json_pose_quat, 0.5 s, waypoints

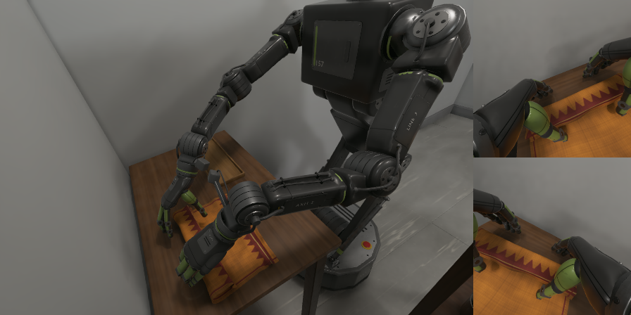R 665 60 48, -3 31 -95, 100 7 0, 91, tips 15 -6 125, 21 100 126, 4 100 125, -12 100 121, -28 100 104. L 655 181 53, 2 -31 -95, -100 -8 1, 91, tips 15 6 124, 21 -99 125, 4 -100 125, -12 -100 121, -28 -100 105. Base. Camera 652 504 549, -29 -75 -60, -88 45 -14
{"right": {"position": [0.665, 0.060, 0.048], "rotation": [0.115, -0.672, -0.724, -0.104], "gripper": 0.091, "thumb": [0.015, -0.006, 0.125], "index": [0.021, 0.100, 0.126], "middle": [0.004, 0.100, 0.125], "ring": [-0.012, 0.100, 0.121], "little": [-0.028, 0.100, 0.104]}, "left": {"position": [0.655, 0.181, 0.053], "rotation": [0.110, 0.726, -0.670, 0.112], "gripper": 0.091, "thumb": [0.015, 0.006, 0.124], "index": [0.021, -0.099, 0.125], "middle": [0.004, -0.100, 0.125], "ring": [-0.012, -0.100, 0.121], "little": [-0.028, -0.100, 0.105]}, "base": [0.000, 0.000, 0.000]}

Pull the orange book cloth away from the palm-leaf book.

{"right": {"position": [0.650, 0.060, 0.067], "rotation": [0.114, -0.674, -0.722, -0.107], "thumb": [0.015, -0.006, 0.124]}, "left": {"position": [0.639, 0.181, 0.072], "rotation": [0.107, 0.726, -0.669, 0.115], "thumb": [0.015, 0.007, 0.124], "ring": [-0.012, -0.100, 0.122], "little": [-0.027, -0.099, 0.105]}}
